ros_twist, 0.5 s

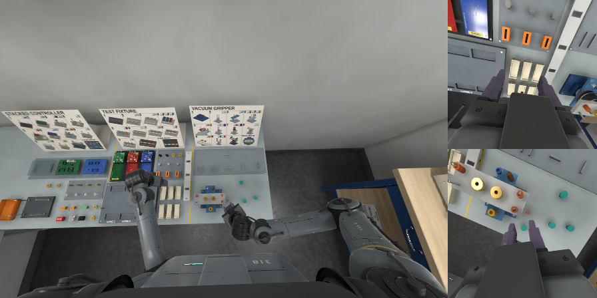R 165 -27 157, 29 19 -94, 55 -83 0, 28. L 300 348 155, 0 0 -100, 0 -100 0, 71. Base. Camera 212 -2 981, 31 -1 -95, -3 -100 0

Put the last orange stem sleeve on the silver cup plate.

right_twist: {linear: {x: 0.030, y: -0.032, z: -0.176}, angular: {x: 0.22, y: -0.28, z: 0.32}}
right_gripper: {position: 0.028}
left_twist: {linear: {x: 0.000, y: 0.000, z: 0.000}, angular: {x: 0.00, y: 0.00, z: 0.00}}
left_gripper: {position: 0.071}
cmd_vel: {linear: {x: 0.000, y: 0.000}, angular: {z: 0.000}}
